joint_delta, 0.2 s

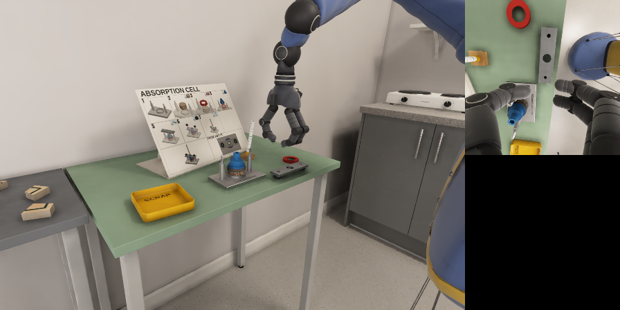R joints 131 26 -122 126 -59 22 16, 596 -74 115, 0 0 -100, -98 17 0, 39, tips 0 -31 159, 15 30 160, -15 30 160. Torso joints 545. Base. Camera 169 646 359, 62 -71 -33, -75 -66 1

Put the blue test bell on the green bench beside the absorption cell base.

R491460509437495527485493t500504499i500497499m500496499
